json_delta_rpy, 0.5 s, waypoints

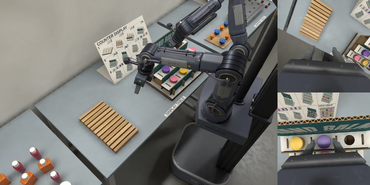R 466 -124 195, 41 -10 -91, -25 -97 0, 61. L 435 335 327, 20 3 -98, 15 -99 0, 61. Base. Camera 97 983 1183, 29 -56 -78, -89 -46 0

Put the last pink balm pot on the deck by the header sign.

{"right": {"position": {"x": -65.4, "y": -54.4, "z": 54.3}, "rotation": {"roll": -1.5, "pitch": -4.3, "yaw": -6.6}}, "left": {"position": {"x": -0.9, "y": 0.1, "z": 0.4}}}
